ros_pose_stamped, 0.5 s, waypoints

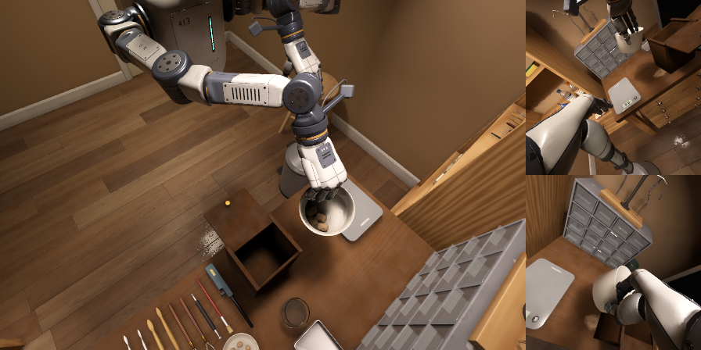R 652 -40 273, -3 1 -100, 99 -10 -3, 0, tips 19 41 123, 21 54 126, 6 50 124, -13 49 121, -27 49 108. L 394 130 270, 0 0 -100, -100 0 0, 96, tips 15 12 123, 21 -106 124, 4 -106 125, -13 -107 122, -28 -104 102. Camera 761 -327 755, -37 37 -85, 63 77 6
right_pose: {position: {x: 0.6519, y: -0.0401, z: 0.2727}, orientation: {x: -0.740, y: -0.672, z: 0.007, w: 0.016}}
right_gripper: {position: 0.0000}
right_thumb: {thumb_x: 0.0188, thumb_y: 0.0408, thumb_z: 0.1231}
right_index: {index_x: 0.0206, index_y: 0.0540, index_z: 0.1260}
right_middle: {middle_x: 0.0058, middle_y: 0.0499, middle_z: 0.1237}
right_ring: {ring_x: -0.0127, ring_y: 0.0486, ring_z: 0.1210}
right_little: {little_x: -0.0268, little_y: 0.0487, little_z: 0.1081}
left_pose: {position: {x: 0.3945, y: 0.1298, z: 0.2704}, orientation: {x: 0.707, y: -0.707, z: 0.000, w: 0.000}}
left_gripper: {position: 0.0960}
left_thumb: {thumb_x: 0.0150, thumb_y: 0.0120, thumb_z: 0.1231}
left_index: {index_x: 0.0211, index_y: -0.1056, index_z: 0.1242}
left_middle: {middle_x: 0.0040, middle_y: -0.1062, middle_z: 0.1253}
left_ring: {ring_x: -0.0126, ring_y: -0.1069, ring_z: 0.1215}
left_little: {little_x: -0.0282, little_y: -0.1044, little_z: 0.1022}

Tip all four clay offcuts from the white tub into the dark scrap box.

right_pose: {position: {x: 0.6473, y: -0.0661, z: 0.3019}, orientation: {x: -0.762, y: -0.626, z: -0.107, w: 0.128}}
right_gripper: {position: 0.0002}
right_thumb: {thumb_x: 0.0138, thumb_y: 0.0758, thumb_z: 0.1032}
right_index: {index_x: 0.0187, index_y: 0.0271, index_z: 0.1116}
right_middle: {middle_x: 0.0050, middle_y: 0.0414, middle_z: 0.1187}
right_ring: {ring_x: -0.0117, ring_y: 0.0448, ring_z: 0.1190}
right_little: {little_x: -0.0266, little_y: 0.0489, little_z: 0.1088}
left_pose: {position: {x: 0.3944, y: 0.1297, z: 0.2705}, orientation: {x: 0.707, y: -0.707, z: 0.000, w: 0.000}}
